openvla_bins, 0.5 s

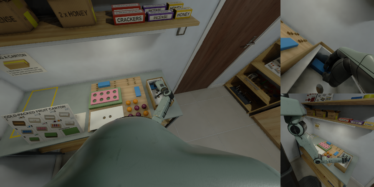R 172 -65 1019, -9 16 98, -21 -97 14, 11, tips 21 41 145, 29 71 147, 8 72 146, -13 49 77. Base. Head -12 57. Camera 871, 0 -54 -84

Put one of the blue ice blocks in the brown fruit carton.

127 124 131 128 128 128 70 126 108 135 130 141 132 128 140 133 128 128 132 128 128 128 128 128
